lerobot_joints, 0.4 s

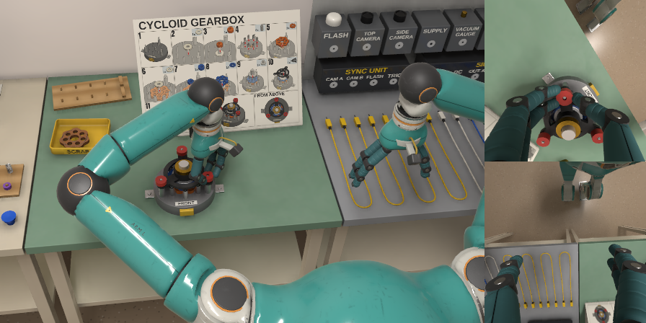R joints 139 66 -47 117 131 -115 7, 346 -136 205, 0 0 -100, 0 100 0, 126, tips 0 -75 146, 12 74 147, -12 74 147. L joints 130 81 -70 109 -70 100 -159, 486 223 91, 2 -1 -100, -77 63 -2, 17, tips 0 18 145, 12 -15 146, -12 -16 147. Torso joints 280. Base. Camera -420 301 1081, 68 -12 -72, -13 -99 4
{"right_j1.pos": 138.7, "right_j2.pos": 66.4, "right_j3.pos": -47.2, "right_j4.pos": 117.0, "right_j5.pos": 130.9, "right_j6.pos": -115.2, "right_j7.pos": 6.6, "right_grip.pos": 100, "right_thumb_x.pos": 0.0, "right_thumb_y.pos": -74.9, "right_thumb_z.pos": 145.6, "right_index_x.pos": 11.5, "right_index_y.pos": 73.6, "right_index_z.pos": 146.7, "right_middle_x.pos": -11.5, "right_middle_y.pos": 73.6, "right_middle_z.pos": 146.7, "left_j1.pos": 129.6, "left_j2.pos": 81.0, "left_j3.pos": -69.5, "left_j4.pos": 109.2, "left_j5.pos": -70.5, "left_j6.pos": 100.5, "left_j7.pos": -159.1, "left_grip.pos": 13, "left_thumb_x.pos": 0.0, "left_thumb_y.pos": 18.4, "left_thumb_z.pos": 144.8, "left_index_x.pos": 11.5, "left_index_y.pos": -14.8, "left_index_z.pos": 146.1, "left_middle_x.pos": -11.5, "left_middle_y.pos": -15.7, "left_middle_z.pos": 146.7, "t1.pos": 279.8, "forward.pos": 0.0, "left.pos": 0.0, "turn_left.pos": 0.0}

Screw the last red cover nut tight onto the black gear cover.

{"right_j1.pos": 138.9, "right_j2.pos": 66.4, "right_j3.pos": -47.2, "right_j4.pos": 116.9, "right_j5.pos": 131.0, "right_j6.pos": -115.3, "right_j7.pos": 6.6, "right_grip.pos": 100, "right_thumb_x.pos": 0.0, "right_thumb_y.pos": -74.9, "right_thumb_z.pos": 145.6, "right_index_x.pos": 11.5, "right_index_y.pos": 73.6, "right_index_z.pos": 146.8, "right_middle_x.pos": -11.5, "right_middle_y.pos": 73.6, "right_middle_z.pos": 146.8, "left_j1.pos": 132.6, "left_j2.pos": 81.5, "left_j3.pos": -72.7, "left_j4.pos": 110.0, "left_j5.pos": -70.4, "left_j6.pos": 99.3, "left_j7.pos": -118.2, "left_grip.pos": 18, "left_thumb_x.pos": 0.0, "left_thumb_y.pos": 20.9, "left_thumb_z.pos": 144.8, "left_index_x.pos": 11.5, "left_index_y.pos": -18.3, "left_index_z.pos": 146.2, "left_middle_x.pos": -11.5, "left_middle_y.pos": -19.1, "left_middle_z.pos": 146.8, "t1.pos": 279.0, "forward.pos": -0.1, "left.pos": 0.0, "turn_left.pos": 0.0}
